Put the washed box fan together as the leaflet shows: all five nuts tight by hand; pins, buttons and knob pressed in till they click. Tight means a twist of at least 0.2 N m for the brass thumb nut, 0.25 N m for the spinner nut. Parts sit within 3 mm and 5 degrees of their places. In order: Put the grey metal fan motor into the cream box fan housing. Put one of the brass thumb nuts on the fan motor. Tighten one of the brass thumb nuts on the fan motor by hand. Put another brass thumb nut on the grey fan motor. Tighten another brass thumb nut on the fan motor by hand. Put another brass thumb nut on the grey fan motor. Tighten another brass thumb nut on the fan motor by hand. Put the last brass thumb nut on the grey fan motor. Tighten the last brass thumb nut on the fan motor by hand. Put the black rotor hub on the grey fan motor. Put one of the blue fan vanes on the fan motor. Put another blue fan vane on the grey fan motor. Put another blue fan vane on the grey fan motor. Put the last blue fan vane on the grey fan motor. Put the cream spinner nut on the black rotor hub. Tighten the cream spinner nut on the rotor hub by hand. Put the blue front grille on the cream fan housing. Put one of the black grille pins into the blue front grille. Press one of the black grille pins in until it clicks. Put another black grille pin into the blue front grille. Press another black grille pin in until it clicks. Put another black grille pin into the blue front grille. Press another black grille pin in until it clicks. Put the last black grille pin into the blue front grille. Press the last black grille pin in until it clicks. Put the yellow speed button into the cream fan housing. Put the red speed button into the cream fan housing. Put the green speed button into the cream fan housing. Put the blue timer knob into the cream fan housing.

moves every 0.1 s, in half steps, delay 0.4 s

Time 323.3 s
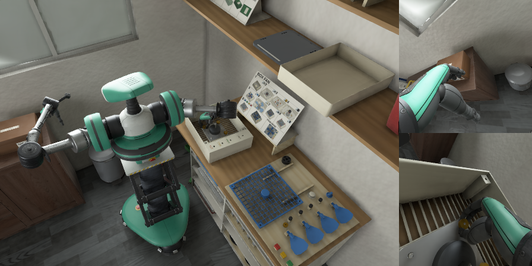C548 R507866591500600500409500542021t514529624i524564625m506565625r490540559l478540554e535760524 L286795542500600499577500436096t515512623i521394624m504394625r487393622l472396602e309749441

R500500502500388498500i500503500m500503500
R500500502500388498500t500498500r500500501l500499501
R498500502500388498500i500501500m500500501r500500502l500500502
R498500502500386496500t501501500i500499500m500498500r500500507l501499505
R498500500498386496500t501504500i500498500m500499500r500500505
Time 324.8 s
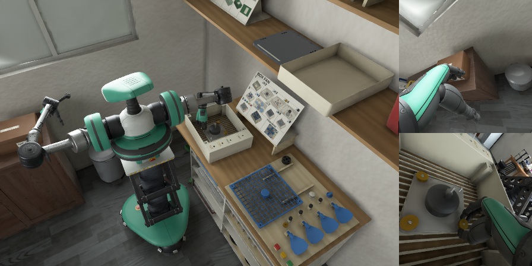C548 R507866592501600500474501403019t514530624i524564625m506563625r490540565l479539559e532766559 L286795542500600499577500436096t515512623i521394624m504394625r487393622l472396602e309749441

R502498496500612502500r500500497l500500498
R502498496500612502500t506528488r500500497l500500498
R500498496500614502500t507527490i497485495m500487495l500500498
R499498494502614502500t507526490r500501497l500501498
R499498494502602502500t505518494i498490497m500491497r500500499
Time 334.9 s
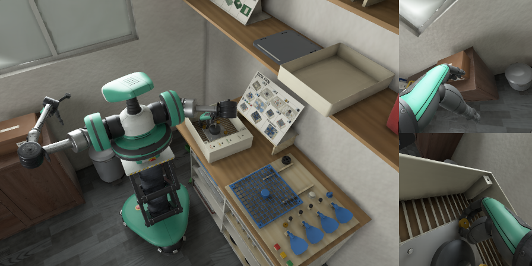C548 R507866591500600500412500548018t514531624i524564625m506565625r490542556l478542551e535760524 L287795542500600499577500436096t515512623i521394624m504394625r487393622l472396602e309749441

Rt501495500i500503500m500504500r500500503l501499502
Ri500503500m500504500r500499503l501499505
Rm500501500r500499507
Ri499501500
R500500502500492498500l500500502
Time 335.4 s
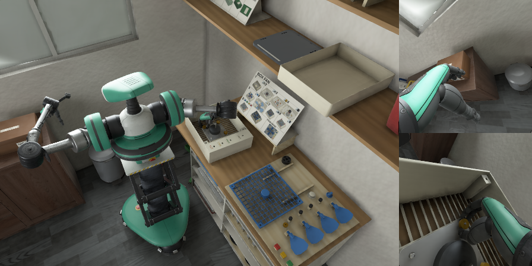C548 R507866591500600500412500548026t514527624i524568625m506569625r490541557l478541551e535760524 L287795542500600499577500436096t515512623i521394624m504394625r487393622l472396602e309749441

R502500502502452498500t500498501r500500502
R502500502502410500500r500500502l500500502
R504500502500390500500t500498501
R502502504498388498500
R500500504498388498500t500501500l501500501
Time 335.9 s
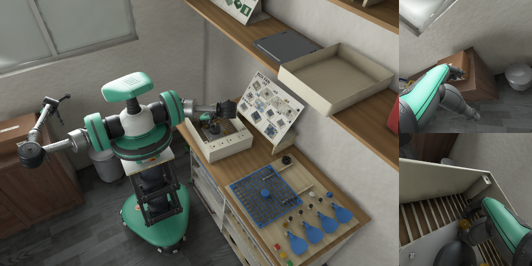C548 R506866591501600501406501535030t515525624i524570625m506570625r490540564l478540557e536761526 L286795542500600499577500436096t515512623i521394624m504394625r487393622l472396602e309749441

R500500502500386498500
R500500500500386498500
R498500500498388498500t500502500l500499501
R498500502498388498500t501506499i500497500m500498500l500499500
R498500502500398498500t500504500m500497500
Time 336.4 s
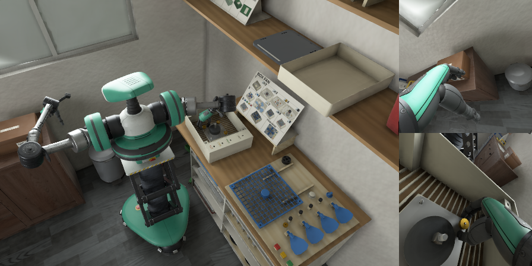C548 R507866592500600501416501446032t515523625i523570625m506570625r490540566l479540559e535765548 L287795542500600499577500436096t515512623i521394624m504394625r487393622l472396602e309749441

R500500502500438498500t500505500i500492500m500492500
R500500500500480498500t500504500i500495500m500493500
R500500500500500498500t500499500i500494500m500495500
R500500500500510500500t500507498i500497499m500497498
R500500500500538500500t501520494i499492497m499492496r500501498l500501498e506504487
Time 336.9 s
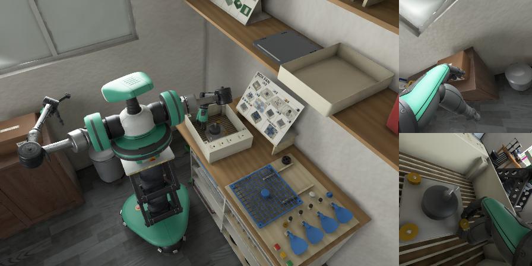C548 R507866592500600501496501400024t515528625i523567625m506568625r490540566l479539559e532766561 L286795542500600499577500436096t515512623i521394624m504394625r487393622l472396602e309749441

R500500500500566500500t503530488i498487495m499487494r500500497l501500497
R500498498500578500500t504531487i498486495m499485493r500500497l501501497
R500498498500580502500m500484493r500500497l501501498
R500498498500578502500i497486495r500500497l500500498
R500498498500578502500m499484493r500500497l500500498e512498446
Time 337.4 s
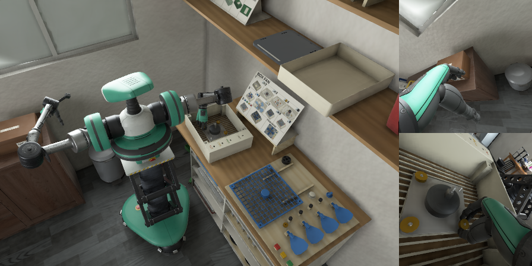C548 R507866592501600500481501402018t515530624i524562625m506564625r490540565l479539558e533766558 L287795542500600499577500436096t515512623i521394624m504394625r487393622l472396602e309749441

R500498498500580502500r500500497l500500498
R500498498500580502500
R500496498500578500500r500501498l500501498
R500496498502578500500
R498498498502578500500
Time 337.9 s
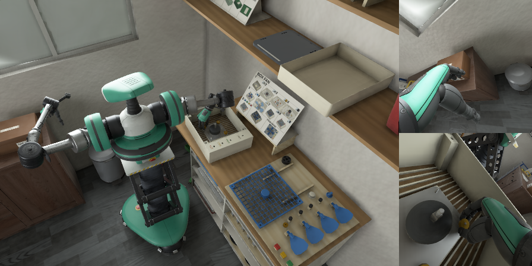C548 R507867592500600500415500447016t515531624i524562625m506564625r490540559l479540554e536765546 L287795542500600499577500436096t515512623i521394624m504394625r487393622l472396602e309749441

R498498498502578502500t503529488r500501499l500501499
R498496498500578502500
R498496500500572500500t502521493i498490497m500489496
R500498500500540500500t501506498i500497499m500496499
R500498500502500500500t501499500i500501500m500500499r500499501l500499501
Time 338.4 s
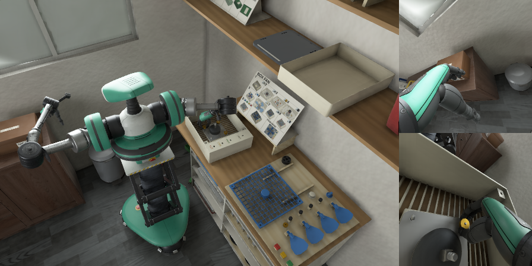C548 R507867591501600500402501518016t515532624i524562625m506564625r490541557l478541552e536762530 L287795542500600499577500436096t515512623i521394624m504394625r487393622l472396602e309749441

R502498500502448500500i500502500m500501500
R502498502500408500500t501499500i500502500m500501500
R502500502500390498500t500498500i500502500m500502500
R502500504500388498500t499494500i500505500m500505500r500500502l501500501
R500500502498386498500i500505500m500506499l501498503
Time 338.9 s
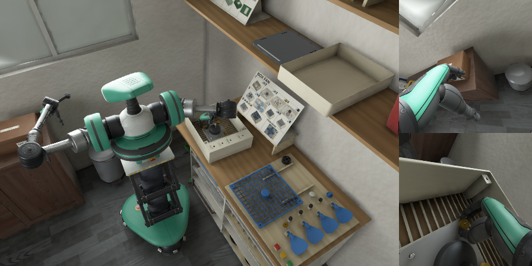C548 R506866591501600500409500542020t514529624i524563625m506566626r491541557l478541552e536761526 L286795542500600499577500436096t515512623i521394624m504394625r487393622l472396602e309749441

R500500502498386498500t500497500m500502500r500501504
R500500502500388498500i500501500m500499500r500500504l500499504
R500500502500388498500t500502500i500498500m501497500r499500506l500500505
R498500500498386498500t500504500m500499500
R498500500498396496500t501511498i499495499m500497499r499500500l500501500
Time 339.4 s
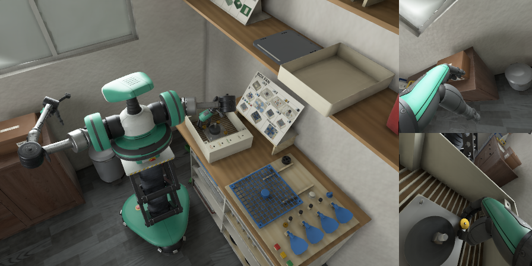C548 R507866592500600501422501438032t515524624i524570625m506572625r491540560l479539555e535765548 L287795542500600499577500436096t515512623i521394624m504394625r487393622l472396602e309749441

R498500502500438498500t500504500i500495500m500495500r500500501l500500501
R500500500t500498500i500496500m500489500
R500500498500500498500t500503499i500498499m500499499r500500501l501500501
R500500500500510498500t501517495i499494498m500497497r500500497l501501498
R502500502500538500500t503528490i498489496m500492495l501500497
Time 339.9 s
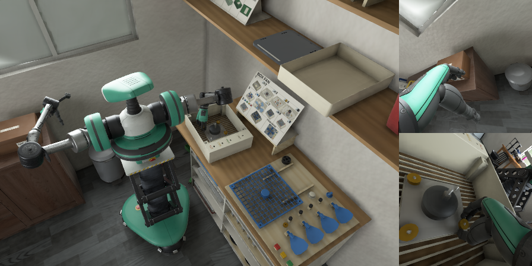C548 R507866592500600501496501400023t516529624i523566625m506568625r490540565l478539559e532766561 L286795542500600499577500436096t515512623i521394624m504394625r487393622l472396602e309749441

R502500498498564502500t502520494i499492498m500494498r500500497l501500497e511502474
R502500496500576502500i499491497m499493497r500500497l501500497
R502498496500580500500t506522492i498490497m499491497r500500497
R500498496500582500500t508525490i498489496m499490496r500500497l500500498
R498498496500582502500t509527489i498489496m500488495r500501497l500500498
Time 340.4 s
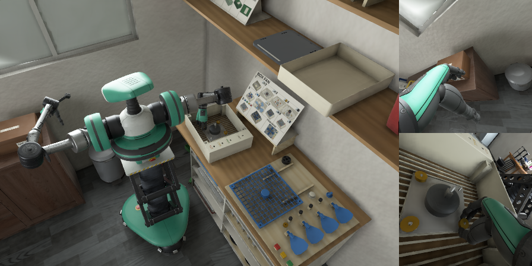C548 R507866593501600501481501402018t513531623i524564625m506565624r490540564l479539557e533766558 L286795542500600499577500436096t515512623i521394624m504394625r487393622l472396602e309749441

R498498496500580502500t510529489i498487496m500486495l500500498
R496498498500580502500i498489497m499485494r500501497l500501498e508500437
R496498500502580502500
R496498500502576502500
R496498502500558502500t511528488i498492497m499483493r500501499l500501499
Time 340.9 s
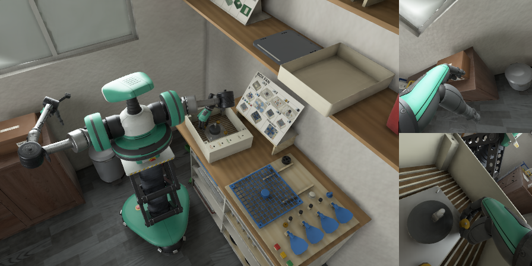C548 R507867591501600500416501446016t513532623i524560624m507566625r490541559l479540553e536764547 L287794542500600499577500436096t515512623i521394624m504394625r487393622l472396602e309749441

R498498502500538502500
R498498502502530500500t515528488r500501499l500501499
R496498502502528500500
R500498500500494500500
Rt517528488i497492497r499501500
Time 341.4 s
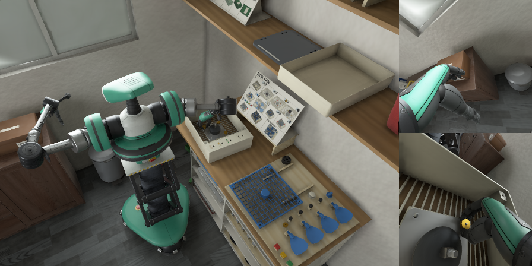C548 R507867591500600500400500498015t509532623i524558624m506567625r490542557l478541551e536764533 L287794542500600499577500436096t515512623i521394624m504394625r487393622l472396602e309749441

hold
hold
hold
R498500500500508500500t516528488i497490496
R498500500500514500500
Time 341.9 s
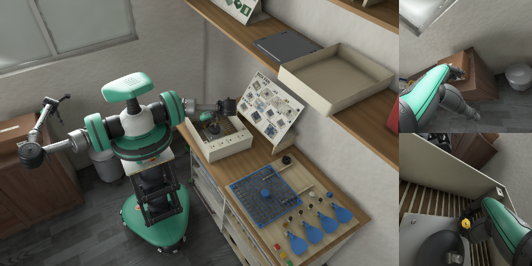C548 R507867591500600500400500502015t511533623i525560624m505567625r490543556l478542551e536763533 L287795542500600499577500436096t515512623i521394624m504394625r487393622l472396602e309749441

Rt517529487
Rt508526489i497490497m500480492
Rt492514494m500485494
Ri499489496m500488495
Rt492510496m500490496
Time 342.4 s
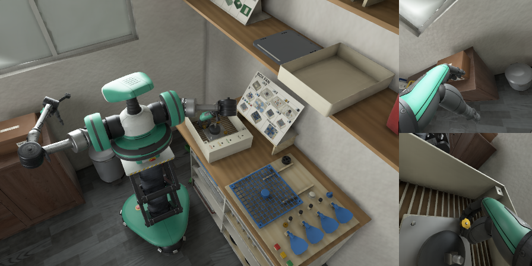C548 R507867591500600500400500508007t524540622i523557623m505566625r489543556l478542551e536763532 L287795542500600499577500436096t515512623i521394624m504394625r487393622l472396602e309749441

Rt493508496i499489496
Rt493506498i499490497m500492497
Rt492503499i499491497m500493497
R500500500500500500500t492501501i499492498m500494498
Rt492502500
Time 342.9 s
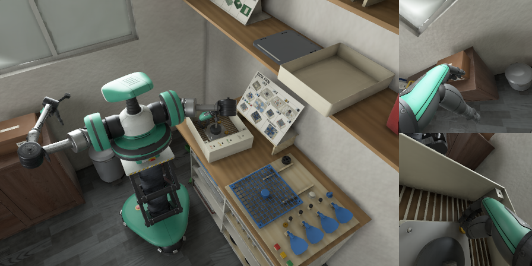C548 R506866591500600500400500508000t525551618i523558624m506558624r489543556l478542551e536763532 L286795542500600499577500436096t515512623i521394624m504394625r487393622l472396602e309749441

Ri499491497
Rt493504499m500494498
hold
R508502499t493499500i499494498m500497498r500499501l500499501
R512502499500498498500t491493503i500497499m500500499r500500502l501499504
R512500499t491481505i500506500m500508501r501497506l501498507
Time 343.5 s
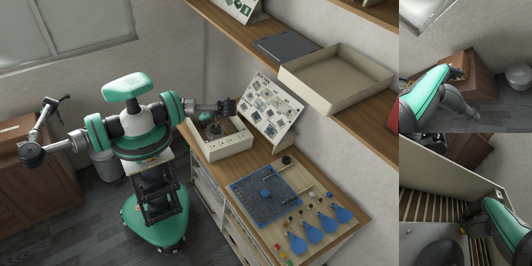C548 R506866591500600500400500509000t525550620i523558625m506556624r489543556l478542551e536763532 L286795542500600499577500436096t515512623i521394624m504394625r487393622l472396602e309749441

R508500499500498500500t491474505i500512500m500514501r500498508l501499504
Rt491469504i500512500m500514501r500499506l500500502
Rt491471502m500508500l500500502
Rt492479500m500502500r500500502
Rt497493500
Rt501505500l501500501
